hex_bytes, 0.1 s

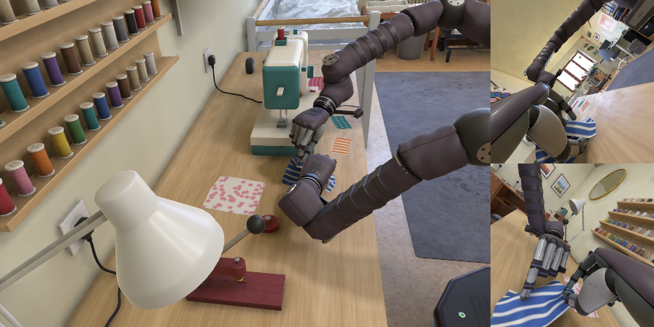R 110 594 913, -37 86 -35, -52 -50 -70, 0, tips 15 36 139, 16 50 140, 7 37 65, -9 36 57, -23 35 52. L 163 641 877, 12 72 69, -48 65 -59, 19, tips 16 -17 140, 15 -67 141, 7 -35 80, -9 -32 70, -22 -32 62. Camera 674, -5 55 84, 100 8 0

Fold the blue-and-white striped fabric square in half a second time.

800800800800800800FFF8008008008008008008008008008008008008008008007F87E481D800800800D4D800800800800800800800800800800800800800800800
